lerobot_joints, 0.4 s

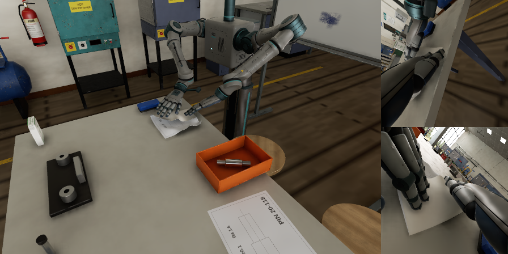R joints 101 -8 56 74 27 47 -97, 611 215 868, 35 11 -93, 81 46 36, 27, tips 56 104 74, 27 141 92, 4 150 97, -18 142 92, -39 120 81. L joints 165 60 -13 116 -39 -18 -51, 487 327 864, 15 12 -98, -68 74 -1, 26, tips 55 -104 74, 27 -140 92, 4 -150 97, -18 -142 92, -39 -120 81. Torso joints 774. Camera 1102 1032 1492, -48 -65 -59, -80 60 -2
{"right_j1.pos": 101.3, "right_j2.pos": -8.3, "right_j3.pos": 55.9, "right_j4.pos": 73.8, "right_j5.pos": 26.5, "right_j6.pos": 46.8, "right_j7.pos": -97.5, "right_grip.pos": 29, "right_thumb_x.pos": 55.9, "right_thumb_y.pos": 103.7, "right_thumb_z.pos": 74.1, "right_index_x.pos": 27.1, "right_index_y.pos": 140.9, "right_index_z.pos": 91.5, "right_middle_x.pos": 4.4, "right_middle_y.pos": 149.6, "right_middle_z.pos": 96.6, "right_ring_x.pos": -17.9, "right_ring_y.pos": 142.4, "right_ring_z.pos": 91.7, "right_little_x.pos": -39.5, "right_little_y.pos": 120.1, "right_little_z.pos": 80.9, "left_j1.pos": 165.1, "left_j2.pos": 60.3, "left_j3.pos": -13.3, "left_j4.pos": 116.5, "left_j5.pos": -39.5, "left_j6.pos": -18.1, "left_j7.pos": -50.9, "left_grip.pos": 28, "left_thumb_x.pos": 55.4, "left_thumb_y.pos": -103.8, "left_thumb_z.pos": 74.2, "left_index_x.pos": 27.3, "left_index_y.pos": -139.8, "left_index_z.pos": 92.1, "left_middle_x.pos": 4.2, "left_middle_y.pos": -149.9, "left_middle_z.pos": 96.8, "left_ring_x.pos": -17.9, "left_ring_y.pos": -142.5, "left_ring_z.pos": 91.6, "left_little_x.pos": -39.2, "left_little_y.pos": -120.1, "left_little_z.pos": 81.1, "t1.pos": 774.4}

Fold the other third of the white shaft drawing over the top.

{"right_j1.pos": 98.9, "right_j2.pos": -9.1, "right_j3.pos": 54.6, "right_j4.pos": 72.9, "right_j5.pos": 23.2, "right_j6.pos": 47.1, "right_j7.pos": -94.6, "right_grip.pos": 28, "right_thumb_x.pos": 55.9, "right_thumb_y.pos": 103.7, "right_thumb_z.pos": 74.1, "right_index_x.pos": 27.2, "right_index_y.pos": 140.7, "right_index_z.pos": 91.3, "right_middle_x.pos": 4.4, "right_middle_y.pos": 149.6, "right_middle_z.pos": 96.6, "right_ring_x.pos": -17.9, "right_ring_y.pos": 141.9, "right_ring_z.pos": 91.4, "right_little_x.pos": -39.5, "right_little_y.pos": 120.0, "right_little_z.pos": 81.0, "left_j1.pos": 163.5, "left_j2.pos": 59.1, "left_j3.pos": -12.3, "left_j4.pos": 116.1, "left_j5.pos": -39.4, "left_j6.pos": -18.4, "left_j7.pos": -50.2, "left_grip.pos": 24, "left_thumb_x.pos": 56.2, "left_thumb_y.pos": -104.1, "left_thumb_z.pos": 74.6, "left_index_x.pos": 27.2, "left_index_y.pos": -136.4, "left_index_z.pos": 96.0, "left_middle_x.pos": 6.1, "left_middle_y.pos": -145.3, "left_middle_z.pos": 101.7, "left_ring_x.pos": -17.1, "left_ring_y.pos": -142.0, "left_ring_z.pos": 92.4, "left_little_x.pos": -39.3, "left_little_y.pos": -119.3, "left_little_z.pos": 81.9, "t1.pos": 774.1}
